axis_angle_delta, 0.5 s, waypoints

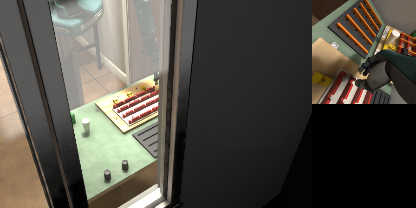R 529 44 70, -3 -44 -90, 67 66 -34, 20, tips 15 29 124, 24 64 126, 6 64 125. Base. Camera 1104 -1374 1257, -29 69 -66, 92 39 1

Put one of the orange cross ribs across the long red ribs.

position: -0.3 2.4 0.0; rotation: -0.29 0.19 0.94 10.0; gripper: 2.0; thumb: 0.0 0.0 0.0; index: 0.0 0.1 0.0; middle: 0.0 0.1 0.0
base: 0.0 0.0 0.0
